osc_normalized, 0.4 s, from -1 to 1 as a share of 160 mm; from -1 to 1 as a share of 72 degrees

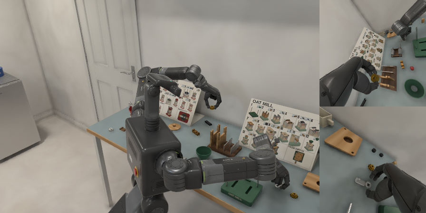R 581 -190 35, 0 0 -100, 26 -97 0, 35, tips 15 22 125, 24 72 125, 6 72 125, -9 40 66, -21 39 59. L 442 217 305, 0 0 -100, -90 43 0, 20, tips 14 -28 124, 24 -62 126, 6 -63 125, -10 -43 56, -22 -42 51. Base. Camera -252 -918 991, 28 84 -46, 94 -35 -6

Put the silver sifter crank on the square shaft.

[0.006, -0.003, -0.067, 0.000, 0.000, 0.000, 0.27, 0.000, 0.000, 0.000, 0.000, 0.000, 0.000, 0.000, 0.000, 0.000, 0.000, 0.000, 0.000, 0.000, 0.000, 0.000, 0.000, 0.000, 0.000, 0.000, 0.000, 0.000, 0.89, 0.000, 0.000, 0.000, 0.000, 0.000, 0.000, 0.000, 0.000, 0.000, 0.000, 0.000, 0.000, 0.000, 0.000, 0.000, 0.000, 0.000, 0.000]
